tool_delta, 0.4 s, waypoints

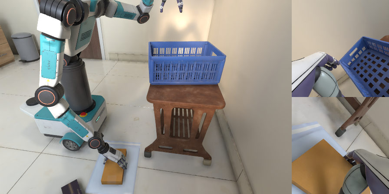R -179 868 616, -7 99 -7, 100 7 -2, 93, tips 15 -19 118, 21 108 116, 4 106 122, -13 109 117, -28 100 99. L 151 106 1112, 0 100 0, -99 0 16, 93, tips 15 10 122, 21 -103 119, 4 -105 123, -13 -106 119, -28 -102 98. Camera 897, 0 54 84, 100 0 0

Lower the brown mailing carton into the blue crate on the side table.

R500499498500500500500t500515503i500485505m500495501r500496501l500498502 L501499501500500500500
